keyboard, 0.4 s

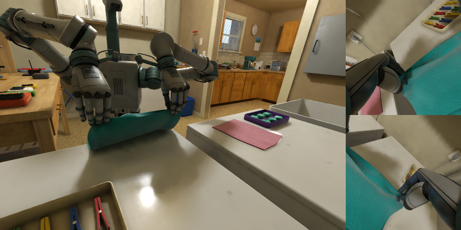R -173 162 374, -2 100 5, 58 5 -81, 0, tips 17 36 123, 22 52 120, 4 48 123, -12 48 120, -28 50 106. L 1 166 494, -1 100 5, -53 -5 85, 3, tips 16 -46 118, 18 -65 123, 5 -62 125, -13 -57 120, -27 -57 107. Camera 284, 2 35 94, 100 -5 0

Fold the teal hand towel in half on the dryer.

R> d19 s31 k1 l1 L> d19 s31 k1 l1 x3
